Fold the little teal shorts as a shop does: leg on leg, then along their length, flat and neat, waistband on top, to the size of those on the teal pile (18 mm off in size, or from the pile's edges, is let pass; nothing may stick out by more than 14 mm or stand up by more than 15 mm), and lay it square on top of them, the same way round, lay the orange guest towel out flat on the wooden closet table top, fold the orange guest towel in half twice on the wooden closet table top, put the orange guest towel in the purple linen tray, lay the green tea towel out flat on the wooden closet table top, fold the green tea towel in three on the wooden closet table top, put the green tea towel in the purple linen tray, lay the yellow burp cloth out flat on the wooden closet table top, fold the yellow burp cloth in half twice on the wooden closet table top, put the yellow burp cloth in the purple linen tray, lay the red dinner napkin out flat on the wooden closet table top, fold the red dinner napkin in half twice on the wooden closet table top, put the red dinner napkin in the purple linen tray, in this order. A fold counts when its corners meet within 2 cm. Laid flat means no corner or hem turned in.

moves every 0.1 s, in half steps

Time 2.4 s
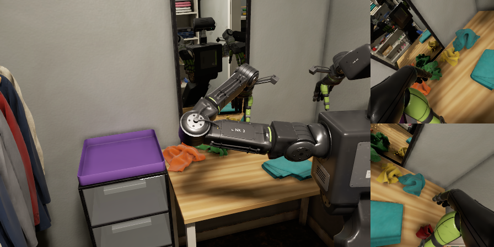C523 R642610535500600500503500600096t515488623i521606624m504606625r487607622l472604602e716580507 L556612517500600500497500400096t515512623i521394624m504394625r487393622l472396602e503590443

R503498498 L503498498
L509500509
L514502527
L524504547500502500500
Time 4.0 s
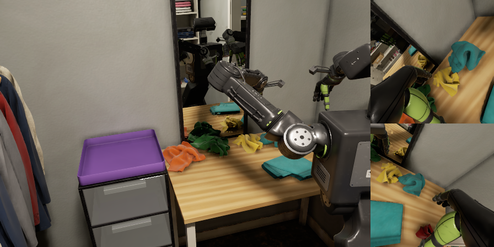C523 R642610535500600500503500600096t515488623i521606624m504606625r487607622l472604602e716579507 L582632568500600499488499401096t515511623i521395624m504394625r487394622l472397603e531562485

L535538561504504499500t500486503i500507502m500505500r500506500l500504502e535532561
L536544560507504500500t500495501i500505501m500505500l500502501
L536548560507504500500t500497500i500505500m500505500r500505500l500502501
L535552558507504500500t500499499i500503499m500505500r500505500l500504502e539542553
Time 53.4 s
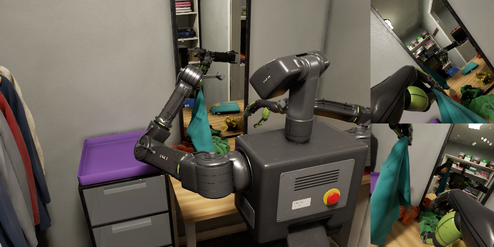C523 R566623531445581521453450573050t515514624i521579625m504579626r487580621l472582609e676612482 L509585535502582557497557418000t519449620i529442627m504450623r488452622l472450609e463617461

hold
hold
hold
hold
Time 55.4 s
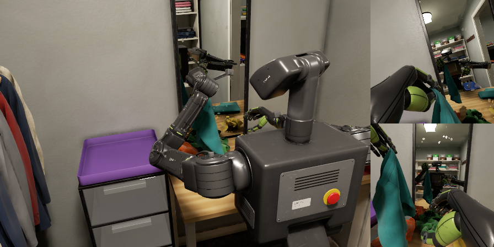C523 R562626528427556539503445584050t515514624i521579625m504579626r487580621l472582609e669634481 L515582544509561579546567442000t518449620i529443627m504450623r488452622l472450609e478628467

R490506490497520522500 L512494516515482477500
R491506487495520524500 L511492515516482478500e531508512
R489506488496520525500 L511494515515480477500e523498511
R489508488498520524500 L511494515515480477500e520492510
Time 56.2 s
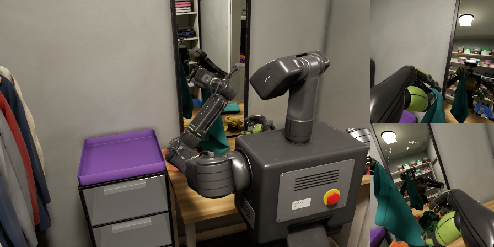C523 R558629525426534557542458580050t515514624i521579625m504579626r487580621l472582609e653653480 L519580552503540592578556473000t518449620i529443626m503450623r488452622l472450609e490629472

R489506488496522525500 L513496515515480477500
R489508488495522524500e445538489 L512496516517480475500
R489506488497520522500 L512492516517482475500
R487506489498520524500 L512492516515482477500e537480513
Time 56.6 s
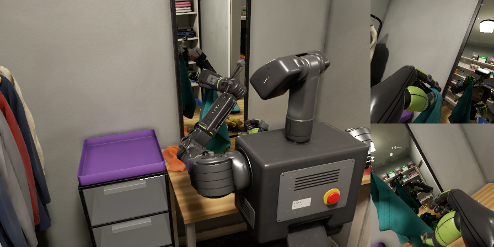C523 R556630523430523568561469573050t515514624i521579625m504579626r487580621l472582609e641662477 L522579556496529596590543491000t518449620i529443626m503450623r488452622l472450609e500629475

R486508488497518522500 L510494517515482477500e528470514
R489504488499516518500 L507494512513484481500e523472511
R491502491498512514500 L505494506509488486500e518478507
hold
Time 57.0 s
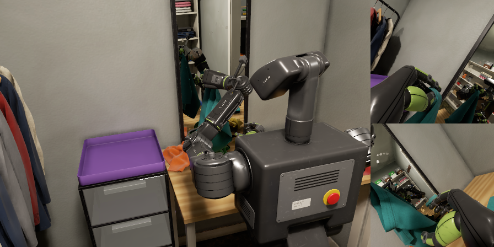C523 R554631522436515575573480566050t515514624i521579625m504579626r487580621l472582609e631668474 L523578559488521597595530505000t518449620i529443626m503449623r488452622l472450609e505623477

L502498499
hold
hold
hold
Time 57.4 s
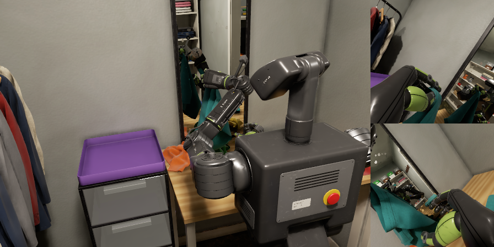C523 R554631522436515576573481565050t515514624i521579625m504579626r487580621l472582609e631668474 L524578560488521597595529505000t518449620i529443626m503449623r488452622l472450609e506623477

hold
hold
hold
hold
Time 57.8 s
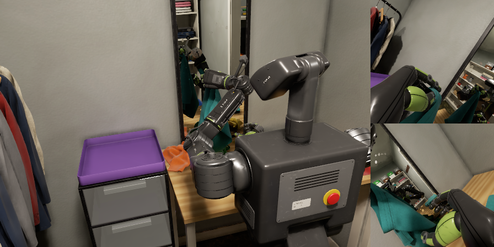C523 R554631522436515576573481565050t515514624i521579625m504579626r487580621l472582609e631668474 L524578560488521597595529505000t518449620i529443626m503449623r488452622l472450609e506623477

hold
hold
hold
hold
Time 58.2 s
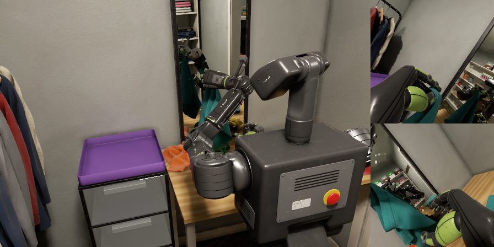C523 R554631522436515576573481565050t515514624i521579625m504579626r487580621l472582609e631668474 L524578560488521597595530505000t518449620i529443626m503449623r488452622l472450609e506623477

hold
hold
hold
hold
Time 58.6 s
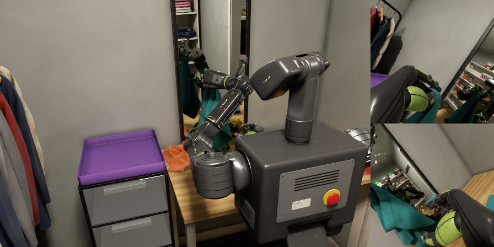C523 R554631522436515576573481565050t515514624i521579625m504579626r487580621l472582609e631668474 L524578560488521597595530505000t518449620i529443626m503449623r488452622l472450609e506623477

hold
hold
hold
hold
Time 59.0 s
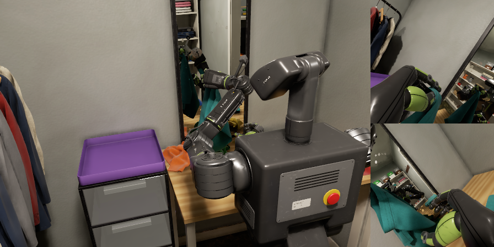C523 R554631522436515576573481565050t515514624i521579625m504579626r487580621l472582609e631668474 L524578560488521597595530505000t518449620i529443626m503449623r488452622l472450609e506623477

hold
hold
hold
hold
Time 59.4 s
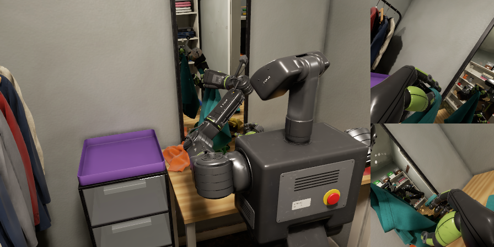C523 R554631522436515576573481565050t515514624i521579625m504579626r487580621l472582609e631668474 L524578560488521597595530505000t518449620i529443626m503449623r488452622l472450609e506623477

hold
hold
hold
hold
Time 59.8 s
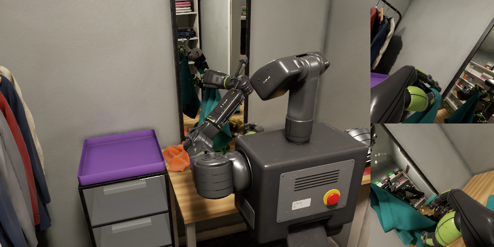C523 R554631522436515576573481565050t515514624i521579625m504579626r487580621l472582609e631668474 L524578560488521597595530505000t518449620i529443626m503449623r488452622l472450609e506623477

hold
hold
hold
hold
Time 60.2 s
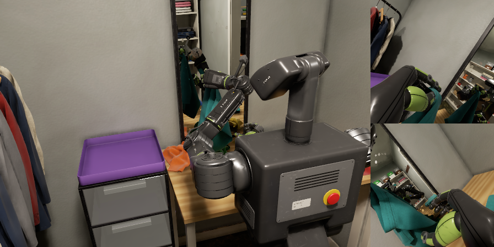C523 R554631522436515576573481565050t515514624i521579625m504579626r487580621l472582609e631668474 L524578560488521597595530505000t518449620i529443626m503449623r488452622l472450609e506623477

hold
hold
hold
hold
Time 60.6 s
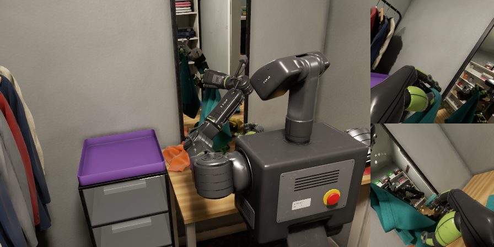C523 R554631522436515576573481565050t515514624i521579625m504579626r487580621l472582609e631668474 L524578560488521597595530505000t518449620i529443626m503449623r488452622l472450609e506623477

hold
hold
hold
hold
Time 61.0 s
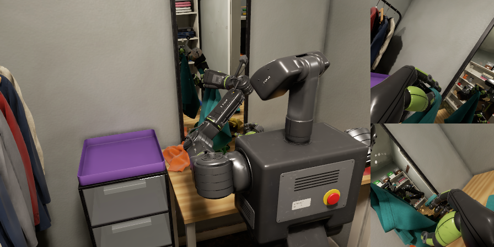C523 R554631522436515576573481565050t515514624i521579625m504579626r487580621l472582609e631668474 L524578560488521597595530505000t518449620i529443626m503449623r488452622l472450609e506623477

hold
hold
hold
hold
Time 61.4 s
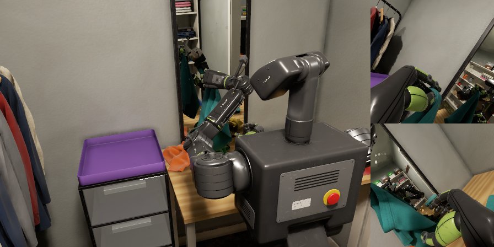C523 R554631522436515576573481565050t515514624i521579625m504579626r487580621l472582609e631668474 L524578560488521597595530505000t518449620i529443626m503449623r488452622l472450609e506623477

hold
hold
hold
hold
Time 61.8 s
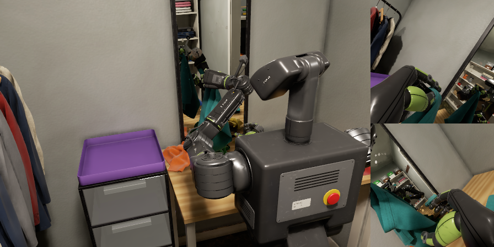C523 R554631522436515576573481565050t515514624i521579625m504579626r487580621l472582609e631668474 L524578560488521597595530505000t518449620i529443626m503449623r488452622l472450609e506623477

hold
hold
hold
hold
R496496498506504498500 L499494496
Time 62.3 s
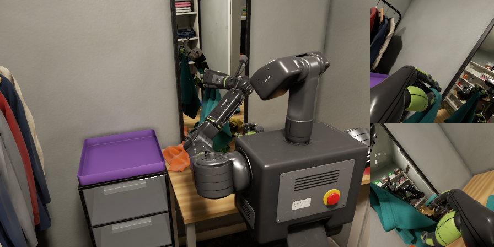C523 R554631522436515576573481565050t515514624i521579625m504579626r487580621l472582609e631668474 L524578560488521597595530505000t518449620i529443626m503449623r488452622l472450609e506623477

R492496496512508493500 L500492493e491488501
R488494494517512490500 L503490490e488482501
R485492493522514486500 L503488488e491482501
R485494493525516484500 L503488488e492484503
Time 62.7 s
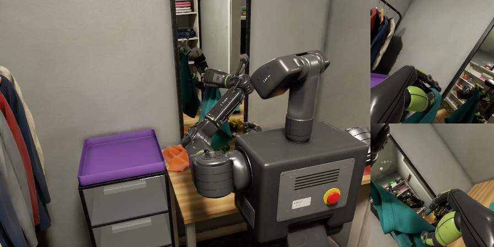C523 R552630521444509582576468556050t515514624i521579625m504579626r487580621l472582609e628667474 L524577558488520597595529505000t518449620i529443626m503449623r488452622l472450609e504620478

R485494493527516486500 L503488488e492484503
R484492492525516487500 L505486486e494482502
R484490492525516487500 L505484486e494482502
R484494495525516484500 L503486488e494482502
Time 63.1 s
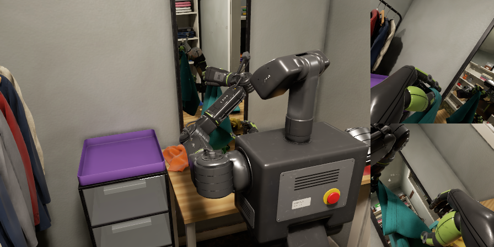C523 R550628521455499589578451539050t515514624i521579625m504579626r487580621l472582609e623667476 L526574556488520597595529505000t518449620i529443626m503449623r488452622l472450609e502616478

R484496495525514484500 L503488488e494482502
R486492495527514486500 L503484488e494480502
R486494495525516487500 L505486489e496484501
R485494493524516485500 L505484486e498486501
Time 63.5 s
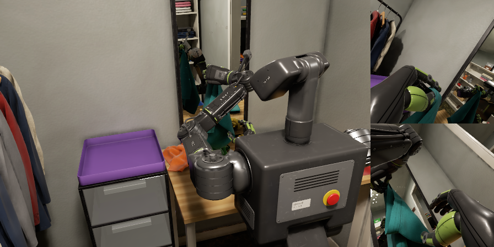C523 R547627520464486592575437519050t515514624i521579625m504579626r487580621l472582609e619666478 L526572554488521597595530505000t518449620i529443626m503449623r488452622l472450609e501612478

R486492495524516485500 L505484484e500490500
R486496495524516485500 L505490486e497490500
R486494495527514486500e486498501 L505486489e496484501
R486496495527514486500e485510493 L502490489e498488501
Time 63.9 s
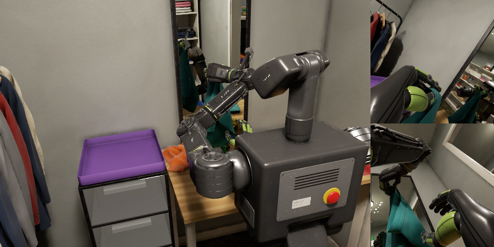C523 R544626519473472592568427498050t515514624i521579625m504579626r487580621l472582609e615664479 L527570552488521597595530505000t518449620i529443626m503449623r488452622l472450609e500609478

R488494497524516485500e484504499 L503484488
R488492497524516485500 L505484486
R488494497527516486500 L506488488
R486494498527516486500 L505486489e500488500
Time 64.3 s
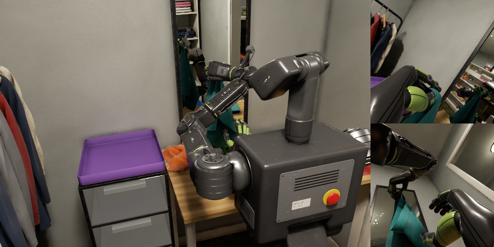C523 R541624519481455588557422473050t515514624i521579625m504579626r487580621l472582609e611662480 L528567550488521597595529505000t518449620i529443626m503449623r488452622l472450609e501607479

R486494498524516485500 L505486489e496482501
R488492497524514485500 L505486486
R488496497525514484500 L505488486
R489494498527516486500 L505484486
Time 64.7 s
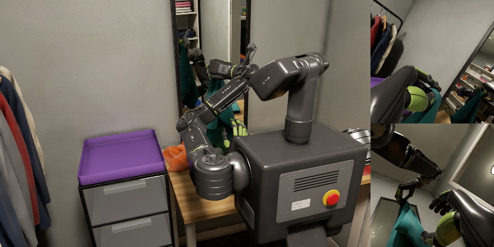C523 R539623518484443581546423455050t515514624i521579625m504579626r487580621l472582609e610661482 L529565548488521597595529505000t518449620i529443626m503449623r488452622l472450609e501605479

R489496498525516487500 L506488488
R489494498524516485500 L506486491e500486500
R488494497524516485500 L505486489e497482500
R488492497525514484500 L503486488e500486500
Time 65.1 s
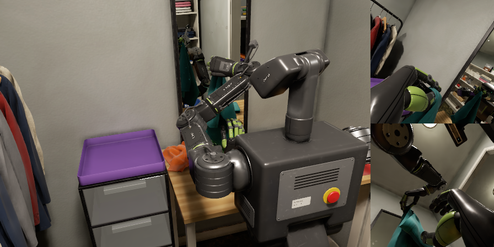C523 R537622518487431571531429436050t515514624i521579625m504579626r487580621l472582609e608656485 L530562546488520597595529505000t518449620i529443626m503449623r488452622l472450609e501602479

R489494498524514485500 L506490488e502492499
R493492498519512489500 L505486489e499488498
R495496496514510492500 L504490492e496488498
R497494500509506496500 L501490494
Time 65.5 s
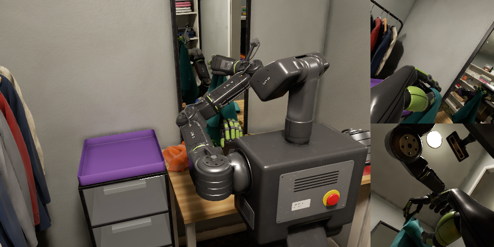C523 R535621517487422561519437424050t515514624i521579625m504579626r487580621l472582609e607654488 L531560545488520597595530505000t518449620i529443626m503449623r488452622l472450609e501599478

R499498498
hold
R500498497
hold
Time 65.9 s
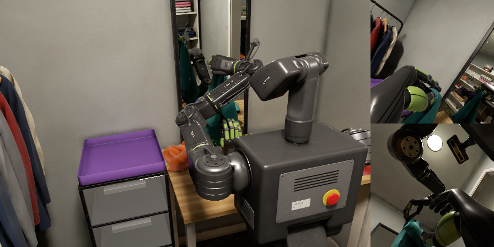C523 R534621518487421560517438423050t515514624i521579625m504579626r487580621l472582609e607654488 L531561545488521597595529505000t518449620i529443626m503449623r488452622l472450609e501599478

hold
hold
hold
hold
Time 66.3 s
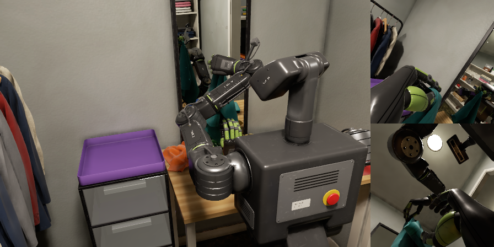C523 R534621518487421560517438423050t515514624i521579625m504579626r487580621l472582609e607654488 L531561545488521597595529505000t518449620i529443626m503449623r488452622l472450609e501599478

hold
hold
hold
hold
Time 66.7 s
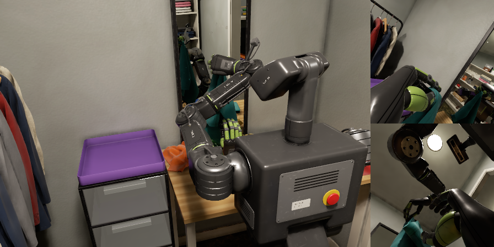C523 R534621518487421560517438423050t515514624i521579625m504579626r487580621l472582609e607654488 L531561545488521597595529505000t518449620i529443626m503449623r488452622l472450609e501599478

hold
hold
hold
hold
R496496505
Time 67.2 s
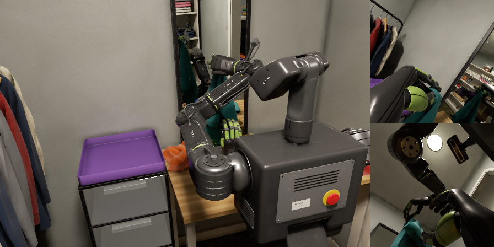C523 R534621518487421560517438423050t515514624i521579625m504579626r487580621l472582609e607654488 L531561545488521597595529505000t518449620i529443626m503449623r488452622l472450609e501599478

R493494515i500501500m500501500r500501500l500501500
R491490524
R491486531t500499500m500501500l500501500
R491482531
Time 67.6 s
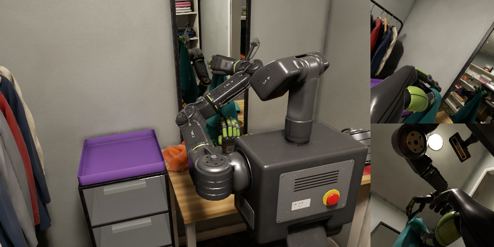C523 R532619523487421560517438423051t515514624i521580625m504580626r487581621l472583609e604652488 L531561545488521597595529505000t518449620i529443626m503449623r488452622l472450609e501599478

R492480530t500499500i500501500m500501500r500501500l500501500
R492478526
R494476522
R497476517
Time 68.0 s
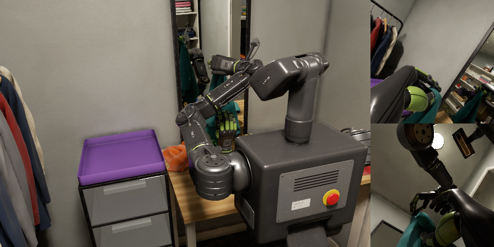C523 R531615529487421560518438423053t515513624i522581625m504581626r487581621l472584609e600649490 L531561545488521597595529505000t518449620i529443626m503449623r488452622l472450609e501599478

R498474514
R498468511
R497464510
R499468506
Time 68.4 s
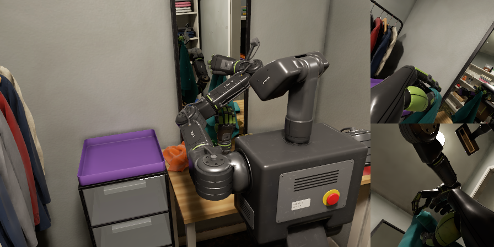C523 R530609532487421560518438423053t515513624i522581625m504581626r487582621l472584609e600646492 L531561545488521597595529505000t518449620i529443626m503449623r488452622l472450609e501599478

R500474503
R500486500
hold
hold
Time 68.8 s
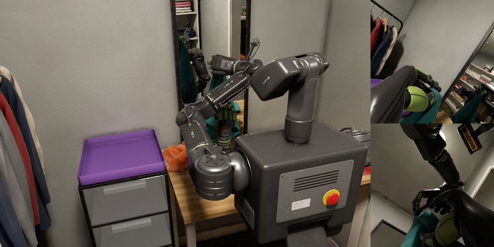C523 R530606533487421560517438423053t515513624i522581625m504581626r487582621l472584609e600644492 L531561545488521597595529505000t518449620i529443626m503449623r488452622l472450609e501599478

hold
Rt500503500i499497500m500497500r500497500l500497500
Rt501505500m500498500r500494500l500494500
Rt500502500i500498500m500497500r500498500l500498500
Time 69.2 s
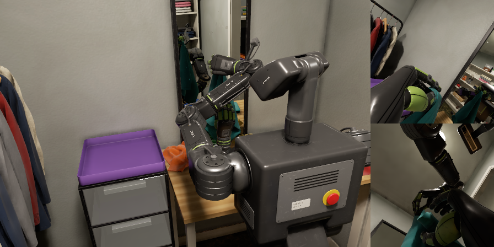C523 R530606533487421560517438423048t515515624i521579625m504579626r487579621l472581609e600644492 L531561545488521597595529505000t518449620i529443626m503449623r488452622l472450609e501599478

Rt501506499i500497500r500495500l500495500
Rt500503500i500497500m500496500l500497500
Rt500504500i500495500m500495500r500495500l500496500
Rt500503501i500495500m500495500r500497500l500497500
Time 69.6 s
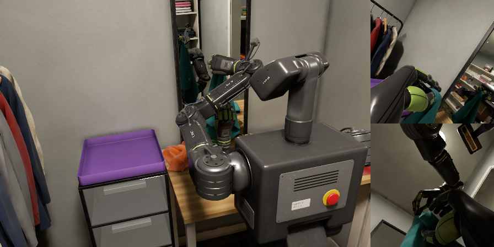C523 R530606533487421560517438423040t515520624i521575625m504575626r487574621l472576609e600644492 L531561545488521597595529505000t518449620i529443626m503449623r488452622l472450609e501599478

Rt500503500i500498500m500499500r500496500l500496500
Rt501517496i500492498m500495498r500495500l500495500
Rt502528491i500485496m500491497r500495500l500495500
Ri500487497m500492498
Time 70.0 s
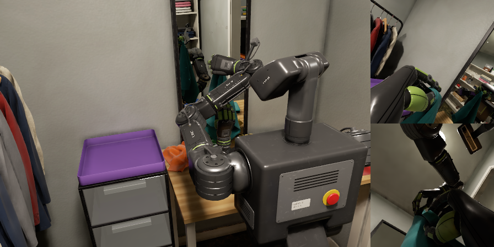C523 R530606533487421560517438423016t516536621i521565623m504569624r487568621l472571609e600644492 L531561545488521597595529505000t518449620i529443626m503449623r488452622l472450609e501599478

Rt502521492i499487497m500492499r500496500l500496500
Rt501513495i499490498m500493499r500496500l500495500
Rt502512495i500489497m500493499r500495500l500495500
Rt502514494i500487496m500493499r500495500l500495500
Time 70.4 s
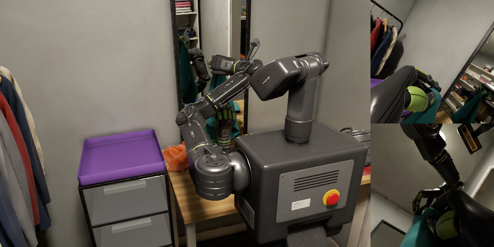C523 R530606533487421560517438423000t517547618i520560623m504561623r487563621l472565609e600644492 L531561545488521597595529505000t518449620i529443626m503449623r488452622l472450609e501599478

Rt502515493i500486495m500493498r500495500l500495500
Rt502516492i499485495r500496500
Rt502517492i499484495m501493498r500496500l500497500
Rl500498500
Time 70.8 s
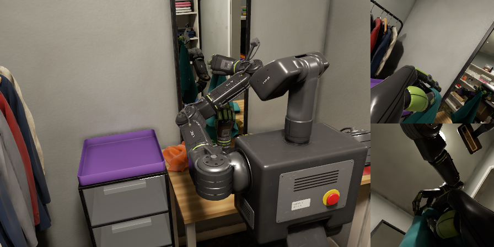C523 R530606533487421560517438423000t517547619i521560624m504559624r487558622l472560609e600644492 L531561545488521597595529505000t518449620i529443626m503449623r488452622l472450609e501599478

Rt502518491i499483494m501493498r500498500l500498500
Rt502519490i499482493m500492497r500498500l500497500
Rm500491497r500498500
Rt502520490
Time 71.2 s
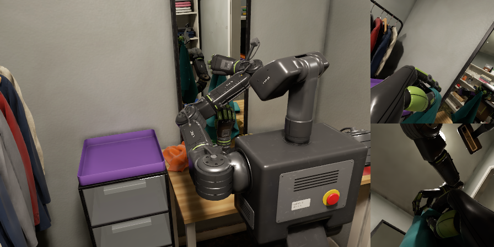C523 R530606533487421560517438423000t517547620i521560625m504558625r487555622l472557609e600644492 L531561545488521597595529505000t518449620i529443626m503449623r488452622l472450609e501599478

Ri499481493r500499500l501499500
Rt502521489r500499500l500499500
Rm501491496r500498500l500498500
Rt502522488i497480492m501491496
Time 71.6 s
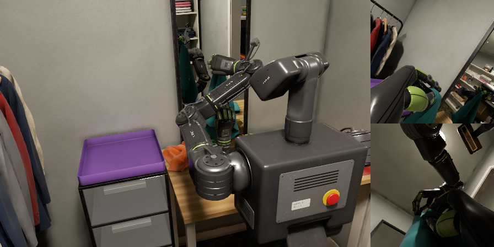C523 R530606533487421560517438423000t518547620i524559625m504557625r487554622l472556609e600644492 L531561545488521597595529505000t518449620i529443626m503449623r488452622l472450609e501599478

hold
Rm500490496r500499500l500499500
Rr500499500
hold
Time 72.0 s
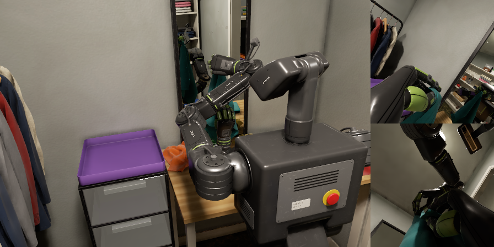C523 R530606533487421560517438423000t518547621i524558626m504556625r487552622l472554609e600644492 L531561545488521597595529505000t518449620i529443626m503449623r488452622l472450609e501599478

Rt501523488r500499500l500499500
Ri496480492
hold
Rt501524487r500499500
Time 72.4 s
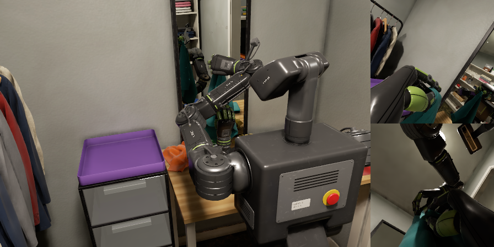C523 R530606533487421560517438423000t518547621i526558626m504555625r487551622l472553609e600644492 L531561545488521597595529505000t518449620i529443626m503449623r488452622l472450609e501599478

Rt501524487m501491496l500499500
Rr500499500
hold
Ri493480491r500499500
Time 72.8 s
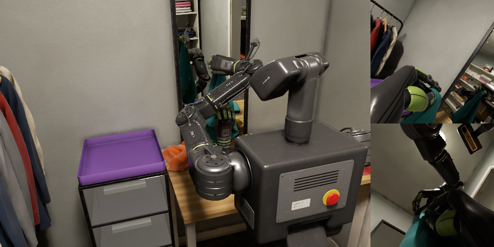C523 R530606533487421560517438423000t519547621i526558626m504555625r487550622l472552610e600644492 L531561545488521597595529505000t518449620i529443626m503449623r488452622l472450609e501599478

Rt501525486m501491495
Ri497478491
hold
hold
